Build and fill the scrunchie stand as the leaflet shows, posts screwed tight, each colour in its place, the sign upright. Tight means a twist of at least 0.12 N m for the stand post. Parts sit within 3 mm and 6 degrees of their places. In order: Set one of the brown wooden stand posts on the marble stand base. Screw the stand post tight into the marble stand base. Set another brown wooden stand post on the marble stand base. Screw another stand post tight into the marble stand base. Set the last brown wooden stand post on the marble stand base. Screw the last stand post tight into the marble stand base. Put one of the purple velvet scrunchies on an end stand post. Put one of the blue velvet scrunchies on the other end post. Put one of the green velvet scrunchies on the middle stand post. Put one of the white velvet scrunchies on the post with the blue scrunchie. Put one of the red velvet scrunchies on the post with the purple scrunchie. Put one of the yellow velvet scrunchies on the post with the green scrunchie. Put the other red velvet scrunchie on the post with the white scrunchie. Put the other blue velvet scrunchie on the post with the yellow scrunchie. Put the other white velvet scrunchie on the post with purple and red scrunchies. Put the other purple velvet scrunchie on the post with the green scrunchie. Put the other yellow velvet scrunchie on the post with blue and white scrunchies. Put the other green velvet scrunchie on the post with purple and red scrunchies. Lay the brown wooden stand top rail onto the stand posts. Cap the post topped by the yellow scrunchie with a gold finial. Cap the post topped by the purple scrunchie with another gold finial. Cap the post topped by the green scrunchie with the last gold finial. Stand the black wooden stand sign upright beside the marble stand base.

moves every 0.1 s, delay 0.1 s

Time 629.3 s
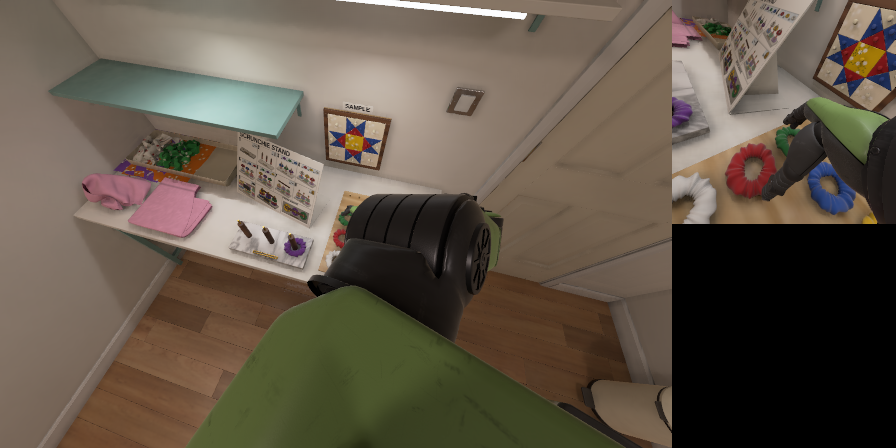C560 R518699364471596495468495595096t515488623i524605624m506606625r490540566e573603305 E442560

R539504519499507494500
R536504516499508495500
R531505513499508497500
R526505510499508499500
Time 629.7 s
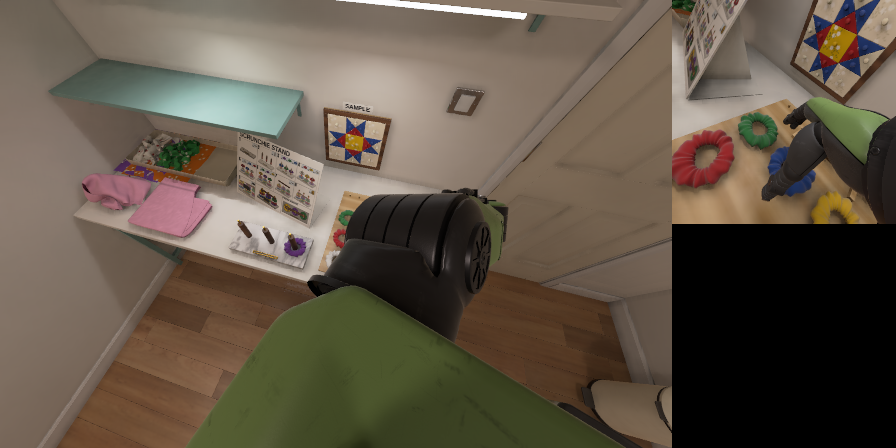C560 R534701371477597497479498598096t515488623i524605624m506606625r490540566e574600308 E442560

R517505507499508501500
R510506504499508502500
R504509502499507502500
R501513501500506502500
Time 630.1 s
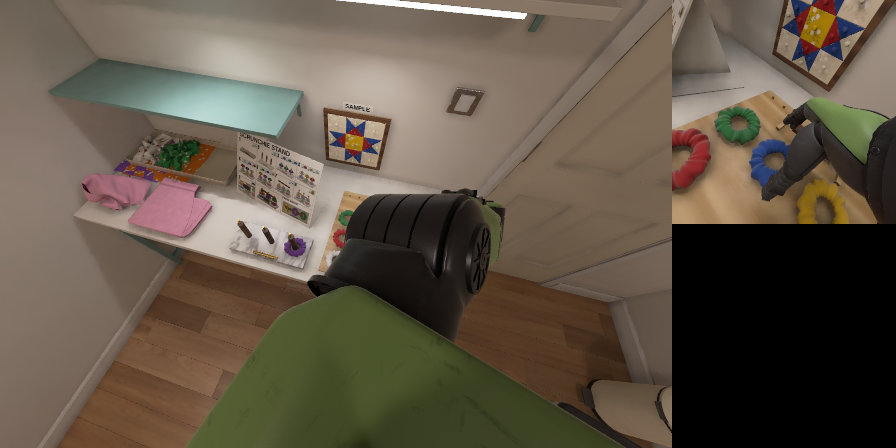C560 R539704373474597498490500599096t515488623i524605624m506606625r490540566e573603307 E442560

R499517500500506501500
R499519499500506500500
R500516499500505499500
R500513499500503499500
